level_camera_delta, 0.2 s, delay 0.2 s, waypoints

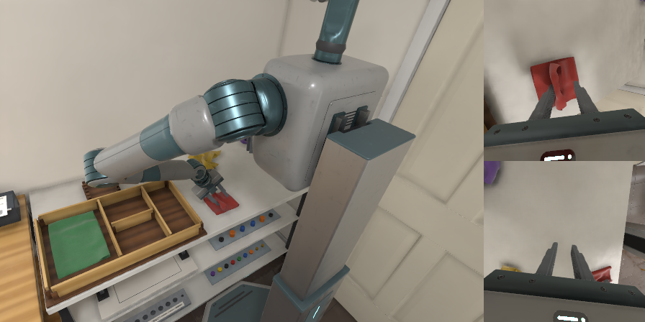R 137 746 1223, 3 97 -26, 29 -25 -92, 34. L 6 829 905, 44 83 34, 67 -56 50, 46. Base. Camera 855, 7 56 83, 99 -12 0

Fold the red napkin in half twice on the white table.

R501500500500499501500 L498500498493500507507 B500500500
